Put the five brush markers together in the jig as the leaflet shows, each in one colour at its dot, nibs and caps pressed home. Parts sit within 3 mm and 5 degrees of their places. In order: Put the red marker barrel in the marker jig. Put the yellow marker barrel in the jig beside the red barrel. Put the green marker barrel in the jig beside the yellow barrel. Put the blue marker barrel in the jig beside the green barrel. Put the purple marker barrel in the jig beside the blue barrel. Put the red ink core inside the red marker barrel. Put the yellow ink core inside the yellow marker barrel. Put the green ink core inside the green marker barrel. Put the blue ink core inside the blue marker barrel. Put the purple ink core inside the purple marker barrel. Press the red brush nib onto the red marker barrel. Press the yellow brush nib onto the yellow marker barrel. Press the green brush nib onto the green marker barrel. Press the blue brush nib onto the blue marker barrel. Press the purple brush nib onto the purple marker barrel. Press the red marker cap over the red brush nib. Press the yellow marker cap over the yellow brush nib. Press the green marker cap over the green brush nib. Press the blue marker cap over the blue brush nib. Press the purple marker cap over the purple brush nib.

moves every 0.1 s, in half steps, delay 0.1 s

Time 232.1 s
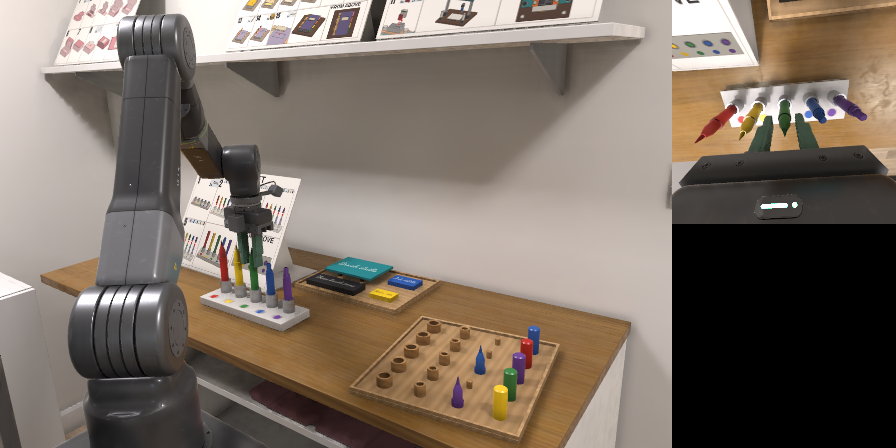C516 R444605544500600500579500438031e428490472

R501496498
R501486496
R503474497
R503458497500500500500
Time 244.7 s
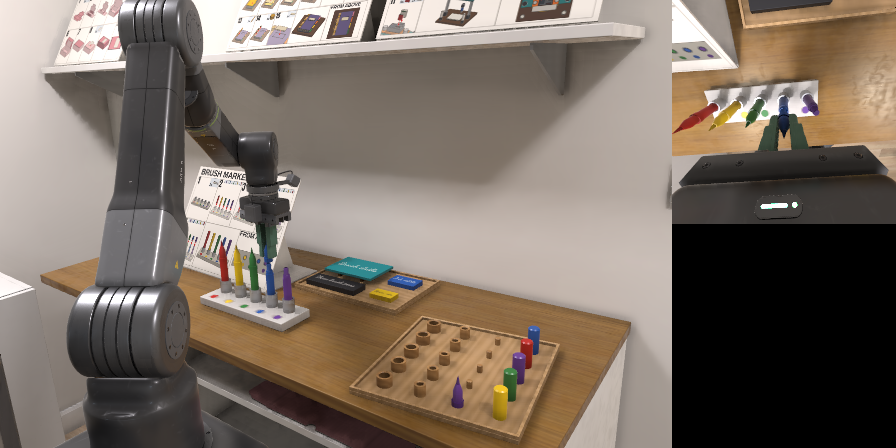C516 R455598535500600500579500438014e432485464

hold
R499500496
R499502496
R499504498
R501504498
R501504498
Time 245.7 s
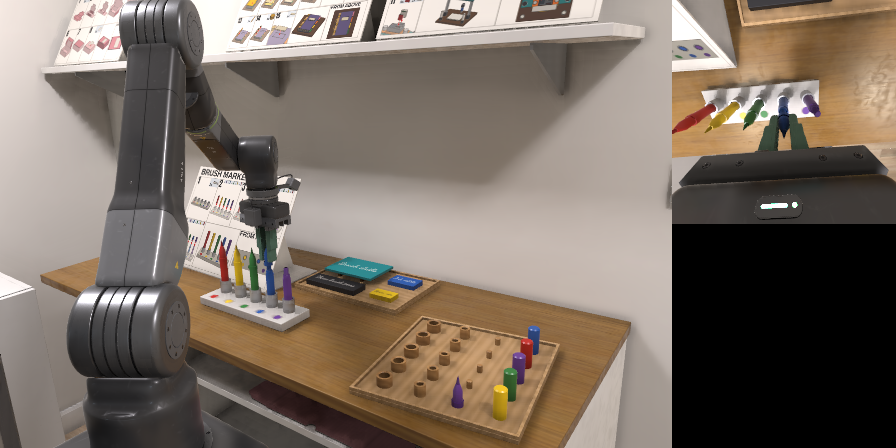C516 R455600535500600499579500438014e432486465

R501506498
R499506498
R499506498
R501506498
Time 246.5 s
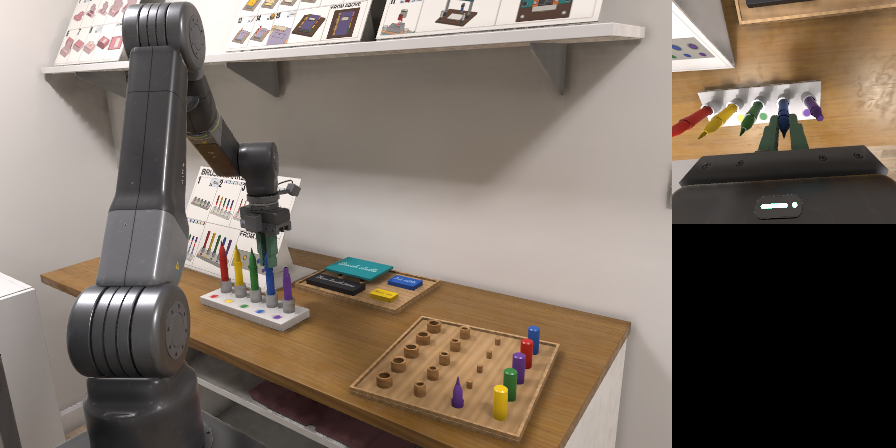C516 R455603535500600499579500438014e433487467

hold
R501500498
hold
R501502496
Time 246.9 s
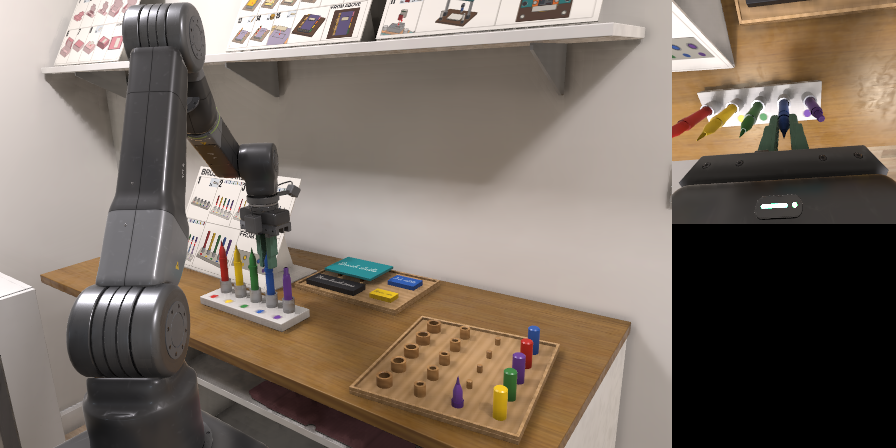C516 R455604535500600499579500438014e433487467

hold
R501502498
hold
R499502498
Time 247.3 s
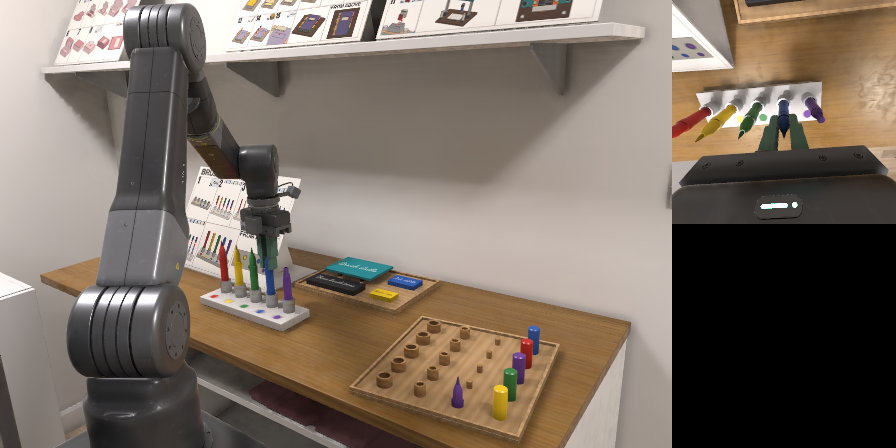C516 R455605535500600500579500438014e433487467

R499502496
R501502496
R501502496
R501504498
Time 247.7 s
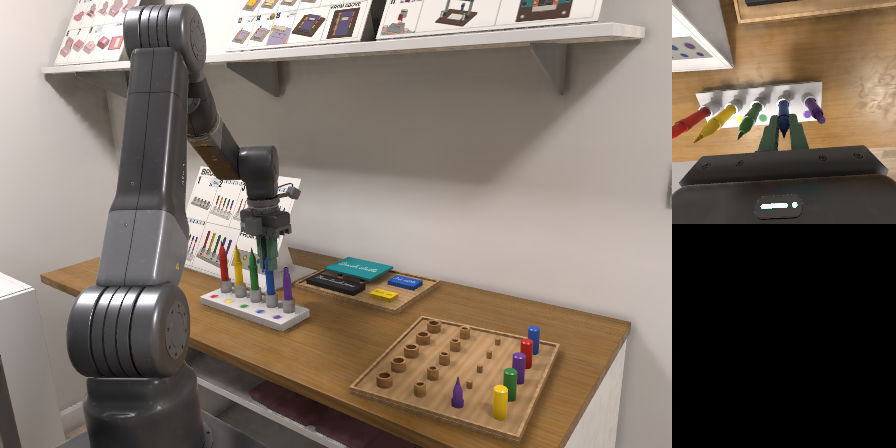C516 R455605535500600500579500438014e433488468

hold
R499504496
R499506496
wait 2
R499502496
R499500496
R499498496
R499496496
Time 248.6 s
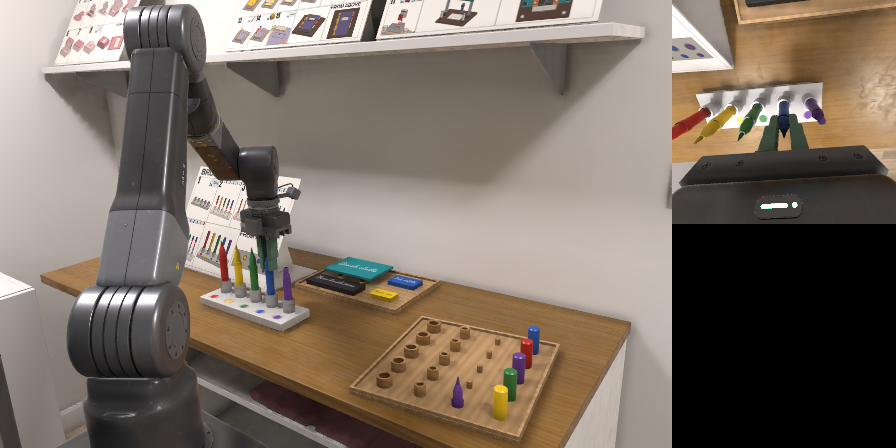C516 R455605535500600500579500438014e433488468

R499494496
R499494496
R499494496
hold
hold
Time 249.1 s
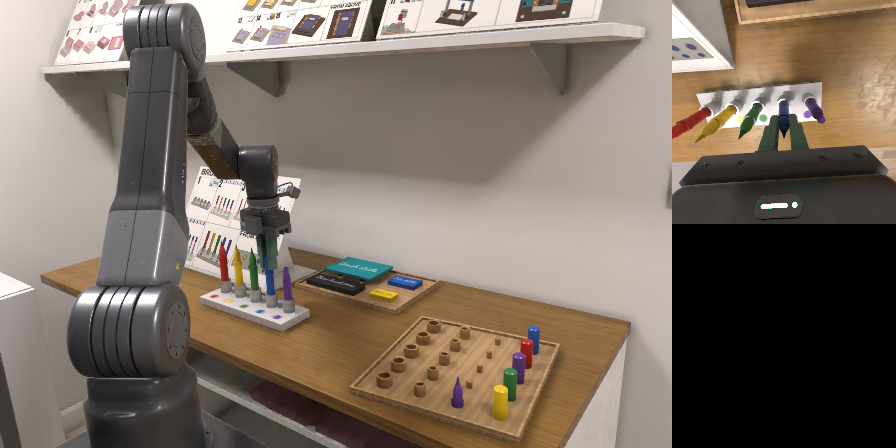C516 R455604535500600500579500438014e432487467

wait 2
R501500496
R501502496
hold
R499502498
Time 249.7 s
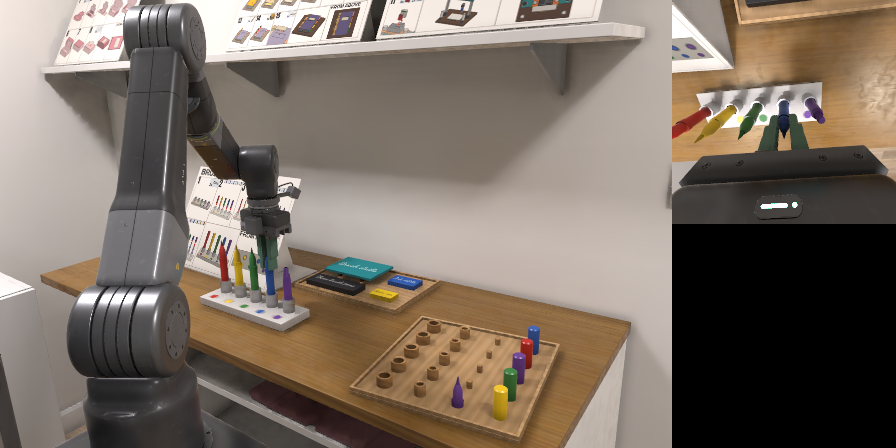C516 R455605535500600500579500438014e433487467

R499502498
R499502496
R499502496
R501498498500500500500
hold
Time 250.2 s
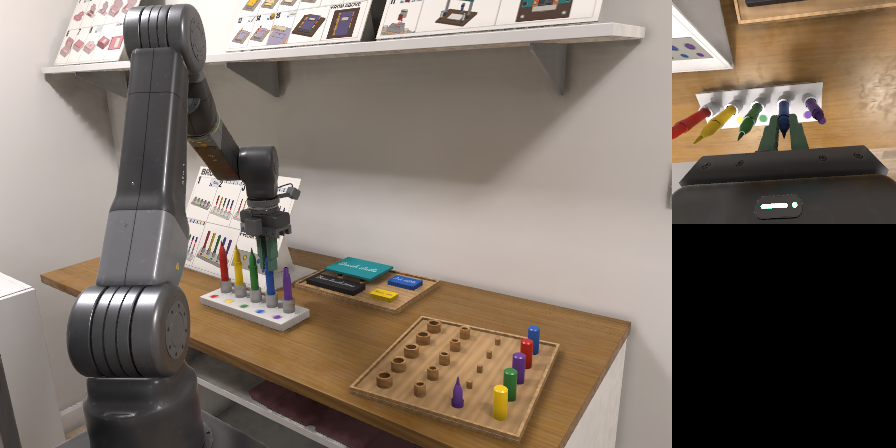C516 R455605535500600500579500438014e433488468

hold
R499498496
hold
hold
R501498496499500502517
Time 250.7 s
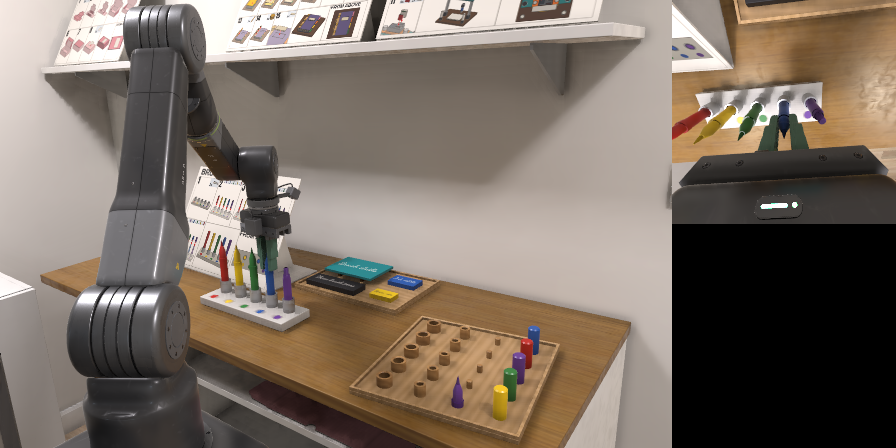C516 R455605535501600500579500438014e432488468

hold
hold
R499498498
hold
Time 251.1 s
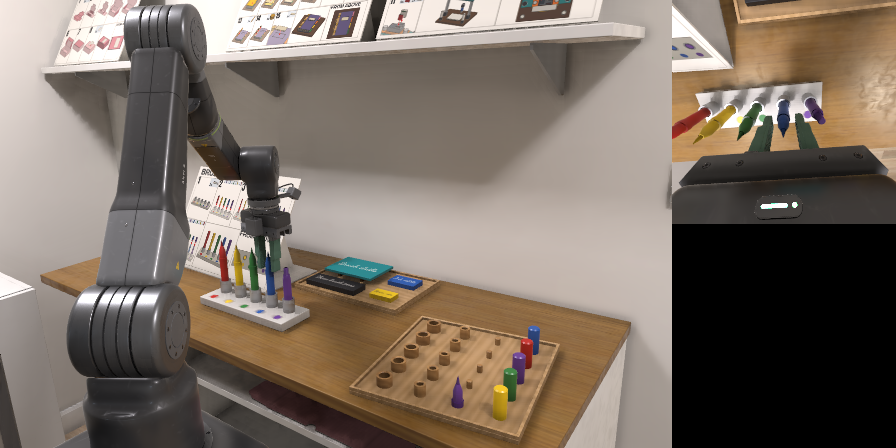C516 R455605535500600500579500438031e433488468

hold
hold
R501486496
R499474496
R499460496
